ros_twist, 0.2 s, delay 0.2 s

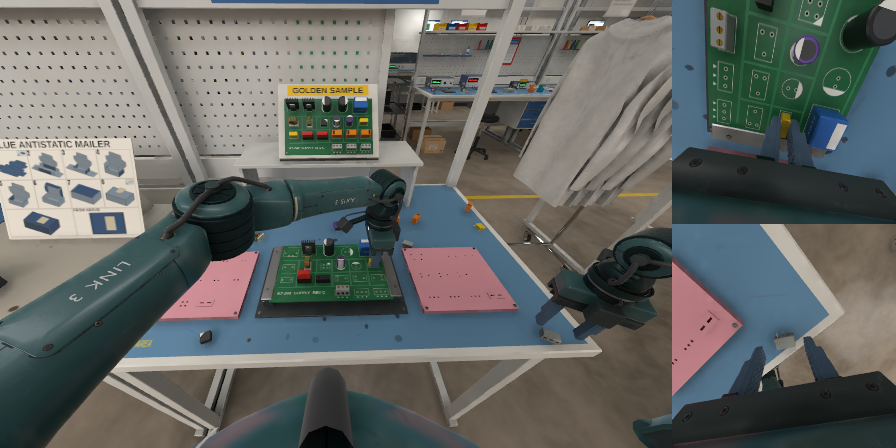R 323 -459 41, 0 1 -100, -49 -87 -1, 52. L 501 -112 48, 0 0 -100, 100 0 0, 11. Base. Camera 115 -2 479, 78 -2 -63, -3 -100 0

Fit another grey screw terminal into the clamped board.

right_twist: {linear: {x: 0.000, y: 0.004, z: -0.047}, angular: {x: 0.00, y: 0.00, z: 0.00}}
right_gripper: {position: 0.042}
left_twist: {linear: {x: 0.000, y: 0.000, z: 0.000}, angular: {x: 0.00, y: 0.00, z: 0.00}}
left_gripper: {position: 0.000}
cmd_vel: {linear: {x: 0.000, y: 0.000}, angular: {z: 0.00}}
